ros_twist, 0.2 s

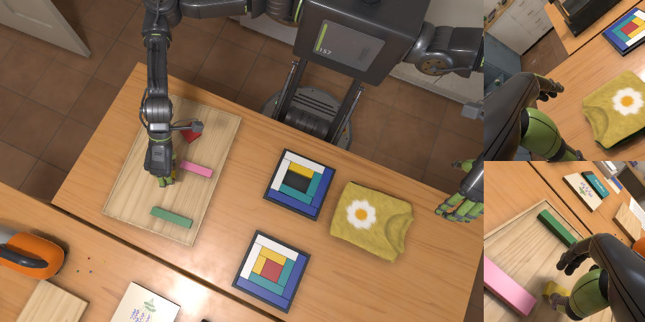R 577 -323 63, 4 2 -100, 96 27 5, 33, tips 15 23 124, 24 70 125, 7 71 125, -10 40 66, -21 39 59. L 384 328 292, 0 0 -100, -100 0 0, 96, tips 15 12 123, 21 -106 124, 4 -106 125, -13 -107 122, -28 -104 102. Base. Camera 692 -32 1014, -24 -12 -96, -41 91 -1

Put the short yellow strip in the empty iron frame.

right_twist: {linear: {x: 0.024, y: -0.077, z: -0.048}, angular: {x: 0.01, y: -0.04, z: 0.02}}
right_gripper: {position: 0.032}
right_thumb: {thumb_x: 0.000, thumb_y: 0.000, thumb_z: 0.000}
right_index: {index_x: 0.000, index_y: 0.000, index_z: 0.000}
right_middle: {middle_x: 0.000, middle_y: 0.000, middle_z: 0.000}
right_ring: {ring_x: 0.000, ring_y: 0.000, ring_z: 0.000}
right_little: {little_x: 0.000, little_y: 0.000, little_z: 0.000}
left_twist: {linear: {x: 0.000, y: -0.002, z: 0.001}, angular: {x: 0.00, y: 0.00, z: 0.00}}
left_gripper: {position: 0.096}
left_thumb: {thumb_x: 0.000, thumb_y: 0.000, thumb_z: 0.000}
left_index: {index_x: 0.000, index_y: 0.000, index_z: 0.000}
left_middle: {middle_x: 0.000, middle_y: 0.000, middle_z: 0.000}
left_ring: {ring_x: 0.000, ring_y: 0.000, ring_z: 0.000}
left_little: {little_x: 0.000, little_y: 0.000, little_z: 0.000}
cmd_vel: {linear: {x: 0.000, y: 0.000}, angular: {z: 0.00}}
